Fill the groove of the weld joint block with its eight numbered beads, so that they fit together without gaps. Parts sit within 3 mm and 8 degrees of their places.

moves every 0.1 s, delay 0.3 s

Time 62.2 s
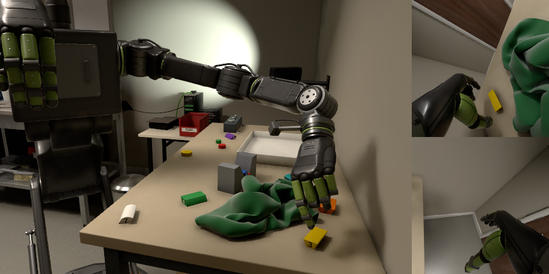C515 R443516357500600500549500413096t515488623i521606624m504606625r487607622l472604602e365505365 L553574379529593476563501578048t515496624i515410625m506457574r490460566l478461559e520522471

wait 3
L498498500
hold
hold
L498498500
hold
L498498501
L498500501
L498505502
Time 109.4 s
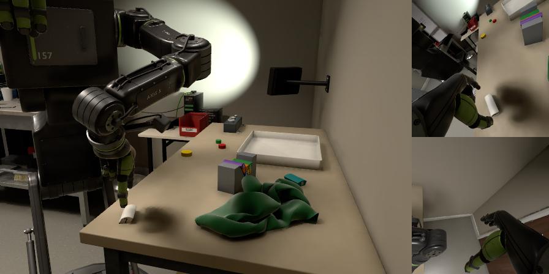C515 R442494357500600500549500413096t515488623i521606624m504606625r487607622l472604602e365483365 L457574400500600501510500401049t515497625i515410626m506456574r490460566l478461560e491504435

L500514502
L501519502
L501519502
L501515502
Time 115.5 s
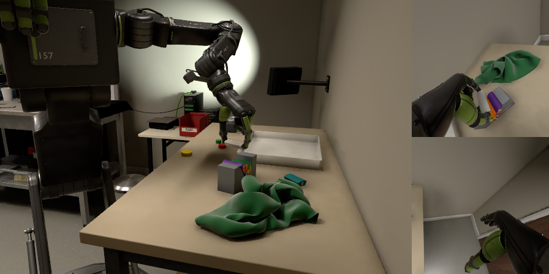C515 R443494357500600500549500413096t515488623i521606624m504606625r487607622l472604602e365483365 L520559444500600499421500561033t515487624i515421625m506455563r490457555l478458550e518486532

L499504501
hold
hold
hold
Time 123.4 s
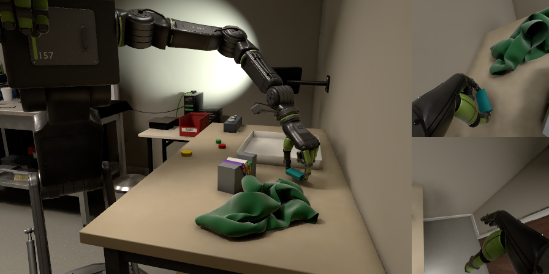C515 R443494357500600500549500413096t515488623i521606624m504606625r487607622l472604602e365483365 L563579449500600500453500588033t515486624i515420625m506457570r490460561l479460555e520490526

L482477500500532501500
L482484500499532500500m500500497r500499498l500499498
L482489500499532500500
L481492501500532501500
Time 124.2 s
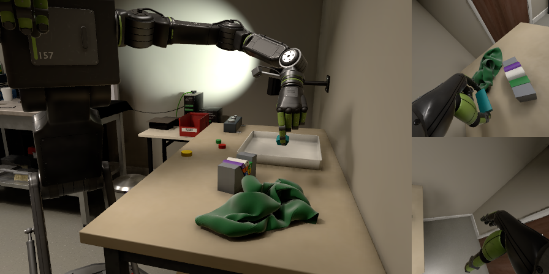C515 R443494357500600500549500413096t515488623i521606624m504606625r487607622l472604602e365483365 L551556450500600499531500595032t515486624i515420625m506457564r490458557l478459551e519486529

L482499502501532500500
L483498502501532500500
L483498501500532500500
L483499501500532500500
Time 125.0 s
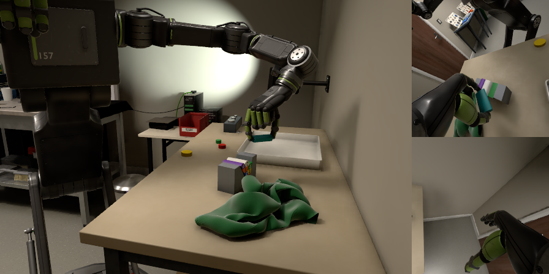C515 R443494357500600500549500413096t515488623i521606624m504606625r487607622l472604602e365483365 L537556451500600499596500527033t515486624i515420625m506455563r490458556l478458551e524489515

L483504503500532500500e502500484
L485507502501527500500
L488512502501520500500
L492512501500512500500
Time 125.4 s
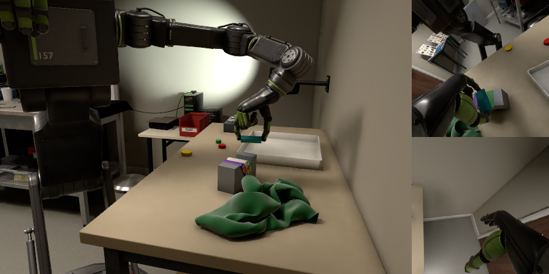C515 R443494357500600500549500413096t515488623i521606624m504606625r487607622l472604602e365483365 L530557451500600499598500478033t515486624i515420625m506455563r490458556l478458551e525491508

L495509500
L498505500
L499502501
hold
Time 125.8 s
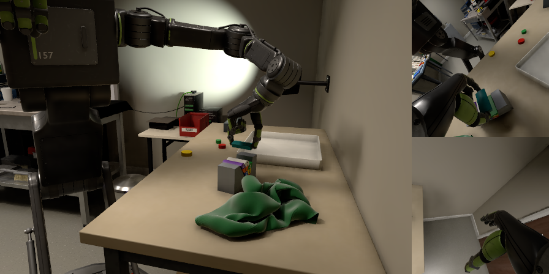C515 R443494357500600500549500413096t515488623i521606624m504606625r487607622l472604602e365483365 L526561452500600500586500449033t515486624i515420625m506455563r490458556l478458551e525492503

hold
hold
hold
hold
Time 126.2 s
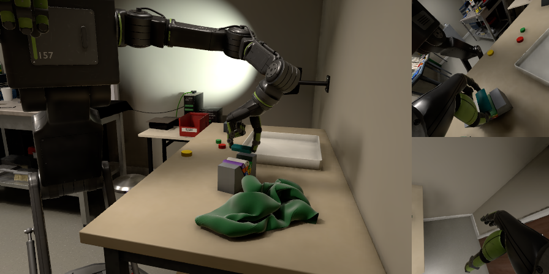C515 R443494357500600500549500413096t515488623i521606624m504606625r487607622l472604602e365483365 L525563452500600500586500449033t515486624i515420625m506455563r490458556l478458551e525493503

hold
L499509501499501500500
L499518502
L499516501499501501500
L499509500
L499504500
L499502501
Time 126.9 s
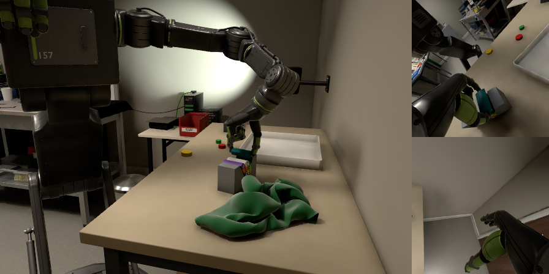C515 R443494357500600500549500413096t515488623i521606624m504606625r487607622l472604602e365483365 L525568452499600499585500448033t515486624i515420625m506455563r490458556l478458551e525494503

L500501501
hold
hold
hold
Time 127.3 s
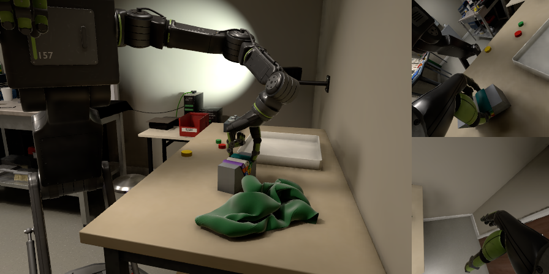C515 R443494357500600500549500413096t515488623i521606624m504606625r487607622l472604602e365483365 L525571452498600498585500448033t515486624i514420625m506455563r490458556l478458551e525495502

hold
Lt501492499i501508499
Lt501500500i500501500
Lt500502500i500498500
Lt500504500i500496500
Lt501508500i501492500m500501503r500501502l500501501
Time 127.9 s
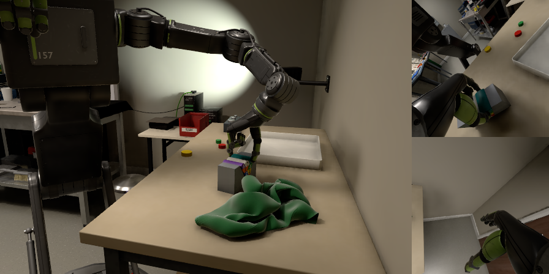C515 R443494357500600500549500413096t515488623i521606624m504606625r487607622l472604602e365483365 L525571452498600498585500448033t514486624i514420625m506455563r490458556l478458551e525496501

Lm500501506r500503503l501502505
Li501497500r500501506l500501504
Lt500501500m500500506r500501504l501502504
L498495500m500500505r500500503l501501504
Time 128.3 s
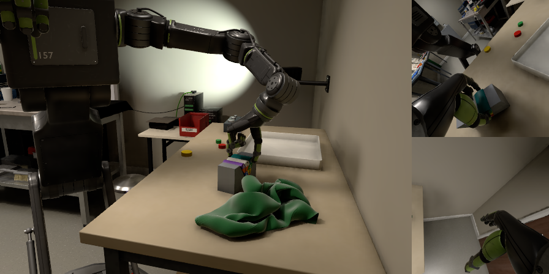C515 R443494357500600500549500413096t515488623i521606624m504606625r487607622l472604602e365483365 L526571452498600498585500448040t514490624i514415625m506455563r490458556l478458551e525496502

L498489500m500501505r500500502l501501504
L499480500r500500502
L498470500r500500502
L498463500r500500502l500500501
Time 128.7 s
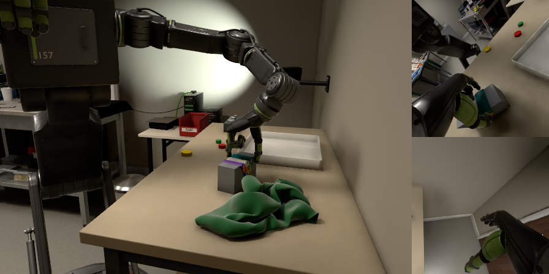C515 R443494357500600500549500413096t515488623i521606624m504606625r487607622l472604602e365483365 L526570452498600498585500447046t515495624i515412625m506456571r490460562l479461556e525495502

L498462501r500500502
L498465501e501488504
L498472501e501489501
L498480501500500500500
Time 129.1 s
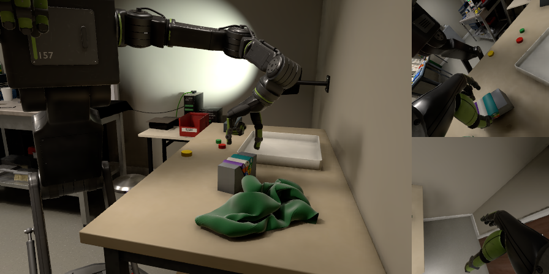C515 R443494357500600500549500413096t515488623i521606624m504606625r487607622l472604602e365483365 L526559452499600498585500447045t515494624i515412625m506457574r490460564l479461559e525492504

L498487499
L498494499
hold
hold
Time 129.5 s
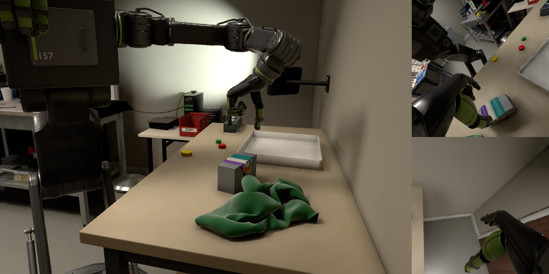C515 R443493357500600500549500413096t515488623i521606624m504606625r487607622l472604602e365483365 L525547452499600498585500447045t515494624i515412625m506457574r490460566l479461559e525488507

hold
hold
hold
hold
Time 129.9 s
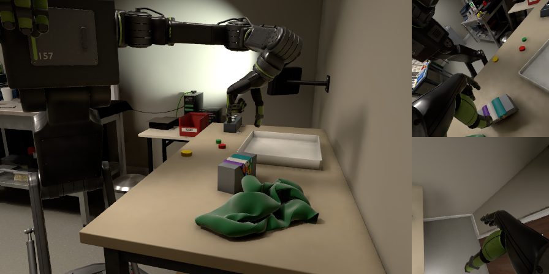C515 R443494357500600500549500413096t515488623i521606624m504606625r487607622l472604602e365483365 L525546452499600498585500447045t515494624i515412625m506457574r490460566l479461559e525487506

hold
hold
hold
hold
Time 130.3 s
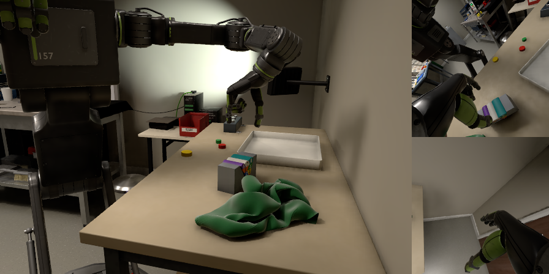C515 R443494357500600500549500413096t515488623i521606624m504606625r487607622l472604602e365483365 L525546452499600498585500447045t515494624i515412625m506457574r490460566l479461559e525487506

hold
hold
hold
hold
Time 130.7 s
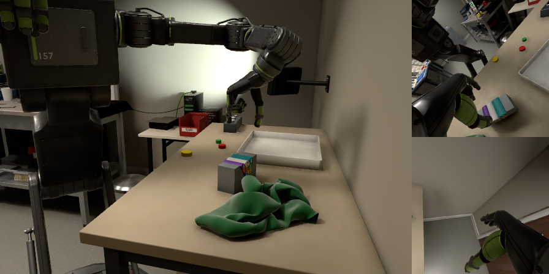C515 R443494357500600500549500413096t515488623i521606624m504606625r487607622l472604602e365483365 L525546452499600498585500447045t515494624i515412625m506457574r490460566l479461559e525487506

done
